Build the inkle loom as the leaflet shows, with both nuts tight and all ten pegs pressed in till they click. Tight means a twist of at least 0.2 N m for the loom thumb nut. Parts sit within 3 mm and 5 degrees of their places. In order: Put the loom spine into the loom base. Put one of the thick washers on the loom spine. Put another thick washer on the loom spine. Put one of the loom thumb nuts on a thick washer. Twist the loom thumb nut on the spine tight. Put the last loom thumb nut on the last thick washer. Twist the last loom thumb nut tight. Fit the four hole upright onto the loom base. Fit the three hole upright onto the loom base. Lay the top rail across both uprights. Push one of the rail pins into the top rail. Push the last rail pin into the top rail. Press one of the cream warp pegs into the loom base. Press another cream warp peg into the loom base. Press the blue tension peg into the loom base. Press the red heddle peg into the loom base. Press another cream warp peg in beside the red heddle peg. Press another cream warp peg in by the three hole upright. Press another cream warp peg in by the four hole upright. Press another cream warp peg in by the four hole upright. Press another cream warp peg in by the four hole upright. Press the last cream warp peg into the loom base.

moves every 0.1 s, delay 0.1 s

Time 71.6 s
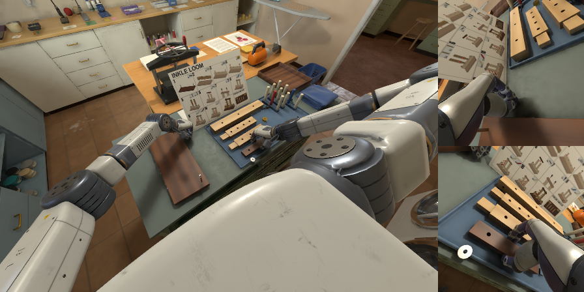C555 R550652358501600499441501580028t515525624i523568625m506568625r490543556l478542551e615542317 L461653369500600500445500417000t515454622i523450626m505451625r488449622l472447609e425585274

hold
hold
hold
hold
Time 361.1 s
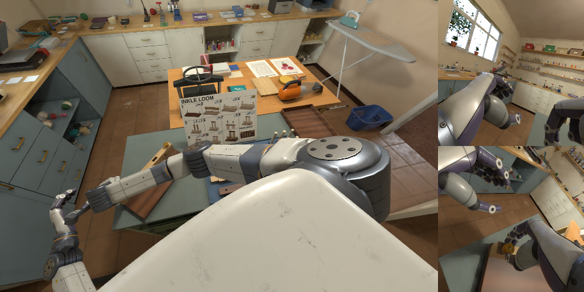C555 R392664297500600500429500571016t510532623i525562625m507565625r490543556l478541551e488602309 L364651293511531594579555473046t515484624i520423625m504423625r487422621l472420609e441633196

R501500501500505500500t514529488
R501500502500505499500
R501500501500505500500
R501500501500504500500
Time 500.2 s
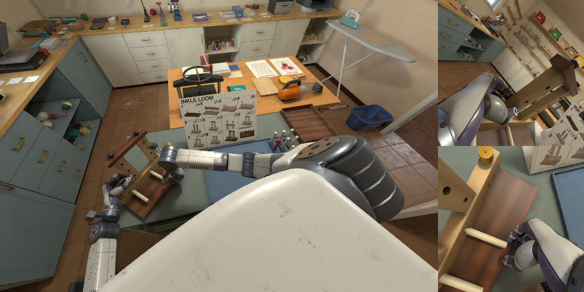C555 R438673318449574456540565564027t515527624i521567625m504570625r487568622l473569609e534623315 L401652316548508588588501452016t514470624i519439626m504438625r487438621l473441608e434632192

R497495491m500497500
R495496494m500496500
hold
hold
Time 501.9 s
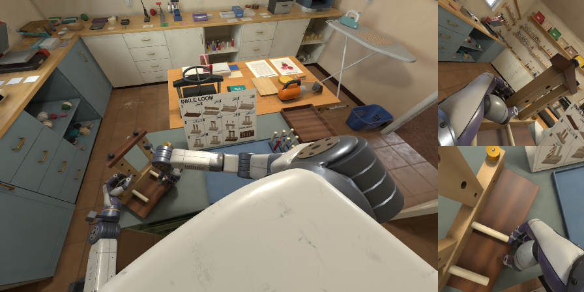C555 R434670316451575455541565564025t515527624i519567626m504567626r487568622l473569609e530623314 L401652316548508587588502452016t516469624i520438626m504437625r487437621l473441608e435632192

Lt501471488i500521492
R496499503i504498500
R500499501 L501509499
R508499499501499500500 L500509500
R518497498501498499500i503498499
R533495502502495494500i501499500 L500508500
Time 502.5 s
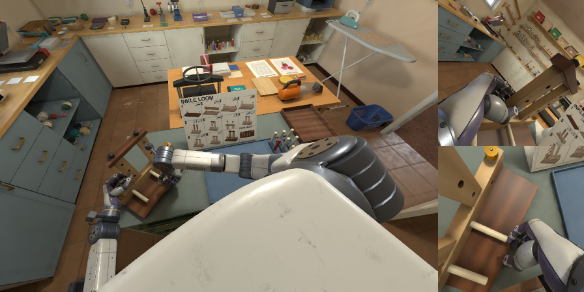C555 R436670315450575456541565564024t515527624i522566626m504567626r487568622l473569609e532623314 L401652316548509587588502452016t517469624i522438626m504438625r487438621l473441608e435632192

R546492511504491489500i499501500e528491518 L500508500
R553489519505487486500e529485525
R556487523505486484500i498502500e529482526
R556486524505486483500i499501500e528481524
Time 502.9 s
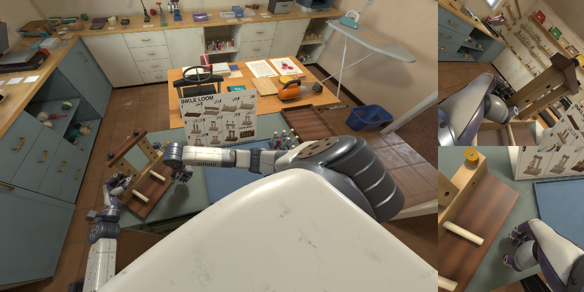C555 R450668318462581455541558570024t515527624i523565625m504567626r487568622l473569609e543620320 L401652316548509587588501452016t517469624i522438626m504438625r487438621l473441608e434632192

R556486525506486483500e528479523
R556485524505485483500 Lt499471488
R557484523505485483500
R557485522505486483500e531473519
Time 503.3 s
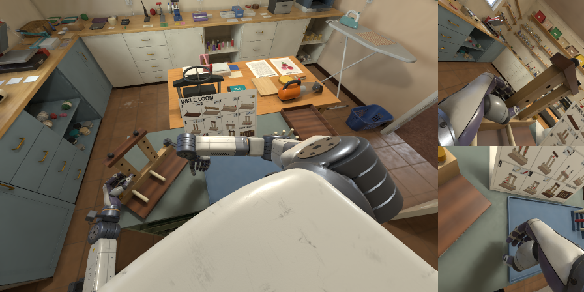C555 R474662327489590458538543582025t515527624i521567625m504567626r487568622l473569609e554612329 L401652316548509587588501452016t517469624i522438626m504438625r487438621l473441608e434632192

R557486522506486483500e532465522
R557487523506486483500e532464519
R556488522505486483500e532468512
R556488522505486483500
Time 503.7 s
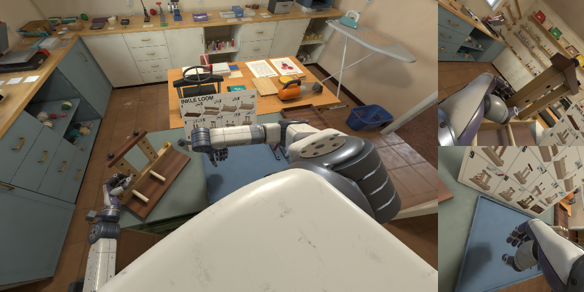C555 R502656337521592468527526593025t515527624i521567625m504567626r487568622l473569609e567599337 L401652316548509587588501452016t517469624i522438626m504438625r487438621l473441608e434632192

R556487521505486483500
R557487522506486483500
R558489522506486483500 Lt498471488i498521491m501508497
R558490522506486483500
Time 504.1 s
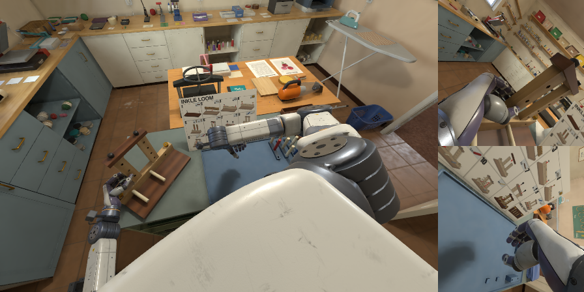C555 R526650346547586481513514598025t515527624i521567625m504567626r487568622l473569609e581588338 L401652316548509587588501452016t517469624i522438626m504438625r487438621l473441608e434632192

R557490521505486484500
R556492520505486484500
R559497517506486483500
R561504513506486483500
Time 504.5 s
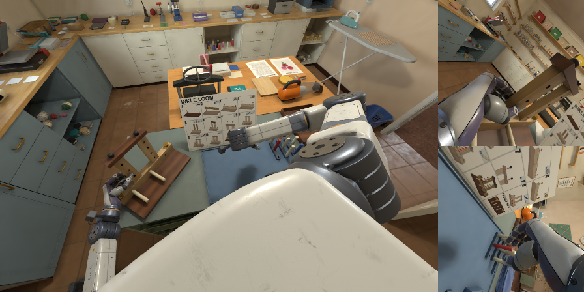C555 R550645355567574499496505600025t515527624i521567625m504567626r487568622l473569609e595574335 L401652316548509587588501452016t516469624i520439626m504438625r487438621l473441608e434632192

R564511509506486484500
R564515506506486484500
R564516505506486484500
R564516505506486483500
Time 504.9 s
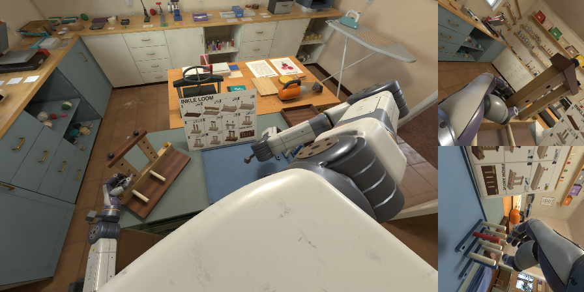C555 R576648360580556519477500597025t515527624i521567625m504567626r487568622l473569609e605564329 L401652316548509587588501452016t516469624i520439626m504438625r487438621l473441608e434632192

R564515505506486483500 Lt497471488
R556513504505488486500
R544509502504490489500
R526506501502494493500
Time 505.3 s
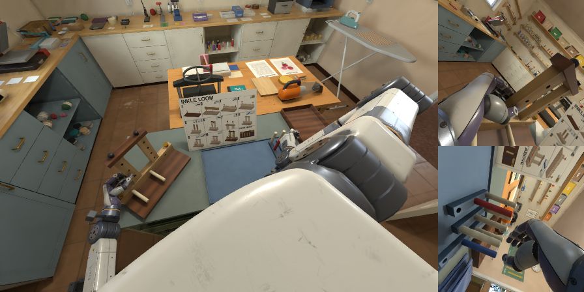C555 R602653362585535539459499591025t515527624i521567625m504567626r487568622l473569609e608561326 L401652316548509587588501452016t516469624i520439626m504438625r487438621l473441608e434632192

R511503500
hold
R499500501500500500500
hold
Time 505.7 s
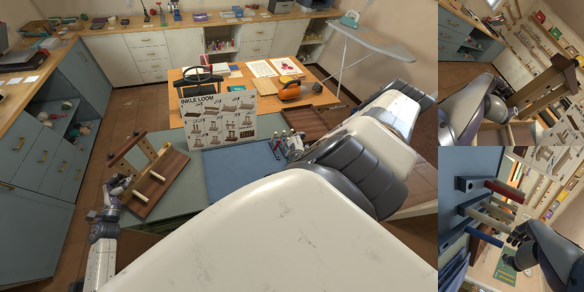C555 R609654362585529544454500589025t515527624i521567625m504567626r487568622l473569609e608561325 L401652316548509587588501452016t516469624i520439626m504438625r487438621l473441608e434632192

R499501502
R498503502
R497507501
R497511501
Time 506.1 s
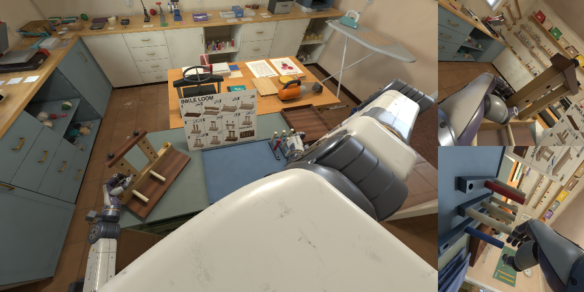C555 R609655363585529544454500589025t515527624i521567625m504567626r487568622l473569609e608562325 L401652316548509587588501452016t516469624i520439626m504438625r487438621l473441608e434632192

R497515501
R497516501
R498515501
R498511502
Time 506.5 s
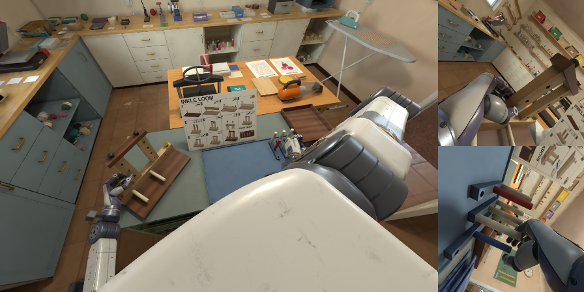C555 R608660362585529544454500589025t515527624i521567625m504567626r487568622l473569609e607567326 L401652316548509587588501452016t516469624i520439626m504438625r487438621l473441608e434632192

R498508502 Lt496471488m501507498r501504499
R499504501
R499502501
hold
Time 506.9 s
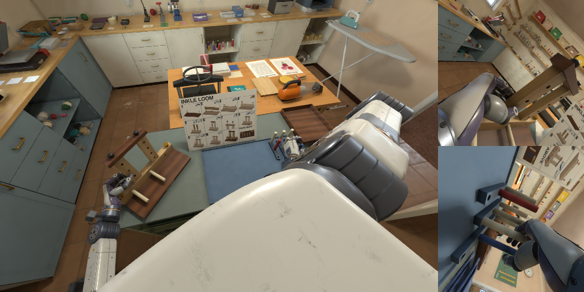C555 R608663363585529544454500589025t515527624i521567625m504567626r487568622l473569609e606570326 L401652316548509587588501452016t516469624i520439626m505438625r488438621l473441608e434632192

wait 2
Rt500505500i500495500m500494500r500494500l500495500
Rr500490500
Rt500505500i500495500m500494500r500495500l500495500
Rt500505500i500495500m500494500r500495500l500495500
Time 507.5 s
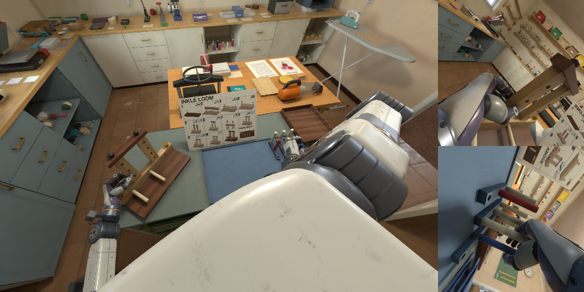C555 R608663363585529544454500589018t515530625i521563625m504563626r487563622l473566609e606570326 L401652316548509587588501452016t516469624i520439626m505438625r488438621l473441608e434632192

Rt500505500i500495500l500495500
Rt500505499i500498499m500498499r500495500l500494500
Rt502516494i499494497m500496497
Rt502523491i499490496m500494497
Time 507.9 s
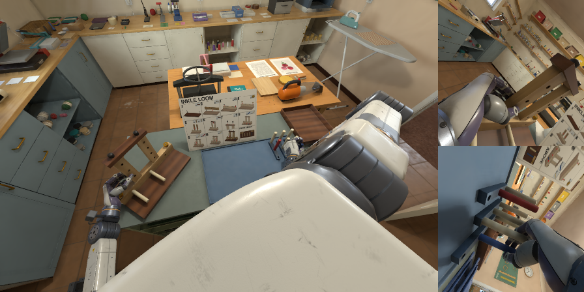C555 R608663363585529544454500589012t515532625i521560626m504559627r487558622l473561610e606570326 L401652316548509587588501452016t516469624i520439626m505438625r488438621l473441608e434632192

Rt502518493i499491497m500494497
Rt502518493i500489496m501492496r500498500l500498500
Rt502518493i500488496m501491496
hold
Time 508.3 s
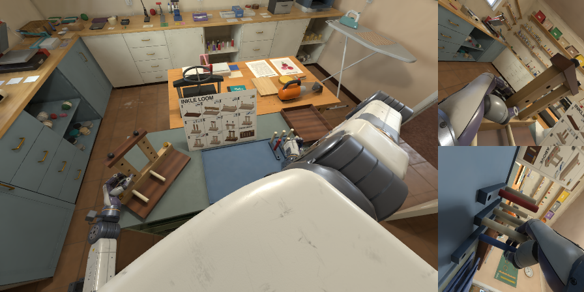C555 R608663363585529544454500589010t515535624i521560625m504560626r487555622l472557609e606570326 L401652316548509587588501452016t516469624i520439626m505438625r488438621l473441608e434632192

Rt502519493
hold
R499499501
R499495501t502518493
R499491501
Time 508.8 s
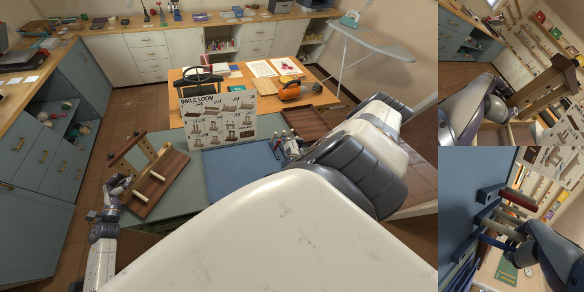C555 R608663363585529544454500589010t515535624i522560625m504560626r487554622l472556609e606570326 L401652316548509587588501452016t516469624i520439626m505438625r488438621l473441608e434632192

R500487501
R499480502
R497470502
R491459504
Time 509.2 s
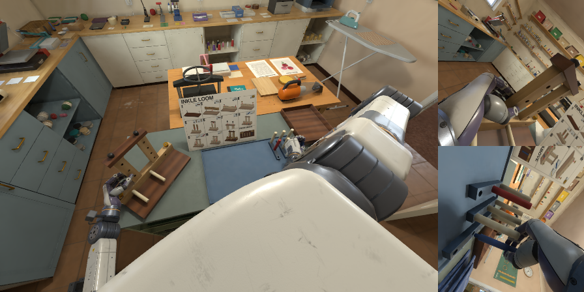C555 R608658363585529544454500589010t515535624i522560625m504560625r487554622l472556609e607565325 L401652316548509587588501452016t516469624i520439626m505438625r488438621l473441608e434632192

R483448507t501517494m500493497
R472446513
R461451520
R450466524499502503500
